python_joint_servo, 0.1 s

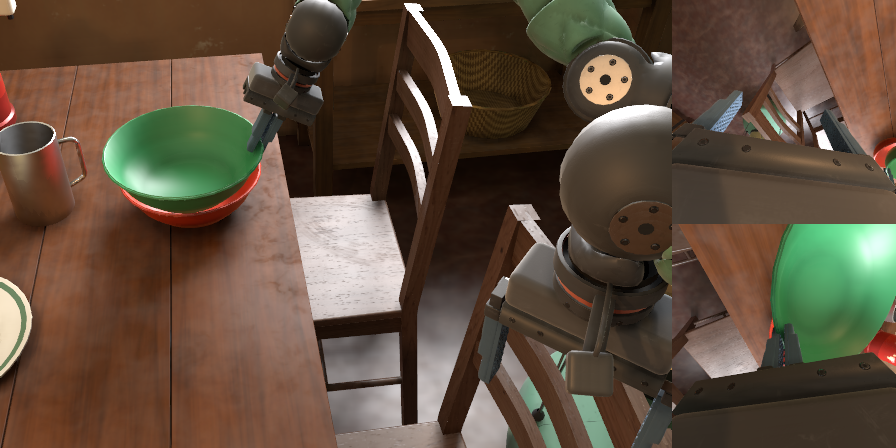R joints 33 128 -39 133 86 -58 -14, 466 -661 176, 33 -32 -89, 59 -66 46, 4. L joints 103 15 -71 79 -82 114 -113, 801 -61 370, 0 0 -100, 0 -100 0, 110. Torso joints 455. Camera 1177 -12 833, -62 -43 -65, -58 81 1
right.servo_j([0.576, 2.230, -0.679, 2.315, 1.499, -1.019, -0.244])
right.gripper.move(0.004)
left.servo_j([1.798, 0.262, -1.240, 1.370, -1.423, 1.987, -1.965])
left.gripper.move(0.110)
torso.move(0.455)

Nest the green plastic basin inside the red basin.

right.servo_j([0.636, 2.281, -0.783, 2.307, 1.513, -0.969, -0.316])
right.gripper.move(0.000)
left.servo_j([1.798, 0.261, -1.241, 1.369, -1.423, 1.987, -1.967])
